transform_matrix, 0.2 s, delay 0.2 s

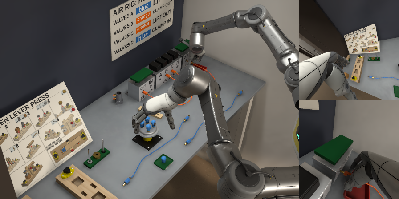R 404 -841 47, 25 -9 -96, -61 -78 -9, 0, tips 18 41 121, 19 64 122, 7 48 68, -11 47 60. L 674 -30 355, 0 0 -100, -100 0 0, 104, tips 9 10 133, 25 -112 135, 6 -113 135, -11 -113 131. Base. Camera 775 931 1276, -6 -76 -64, -100 6 3
right matrix: 0.749 -0.614 0.249 0.404 -0.614 -0.785 -0.085 -0.841 0.248 -0.089 -0.965 0.047; gripper: 0.000; thumb: 0.018 0.041 0.121; index: 0.019 0.064 0.122; middle: 0.007 0.048 0.068; ring: -0.011 0.047 0.060
left matrix: 0.000 -1.000 -0.002 0.674 -1.000 0.000 0.002 -0.030 -0.002 0.002 -1.000 0.355; gripper: 0.104; thumb: 0.009 0.010 0.133; index: 0.025 -0.112 0.135; middle: 0.006 -0.113 0.135; ring: -0.011 -0.113 0.131
base: 0.000 0.000 0.000

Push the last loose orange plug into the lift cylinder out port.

right matrix: 0.748 -0.618 0.243 0.407 -0.620 -0.781 -0.080 -0.843 0.239 -0.091 -0.967 0.047; thumb: 0.019 0.065 0.110; index: 0.024 0.041 0.108; middle: 0.007 0.048 0.067
left matrix: 0.000 -1.000 -0.003 0.674 -1.000 0.000 0.003 -0.031 -0.003 0.002 -1.000 0.355
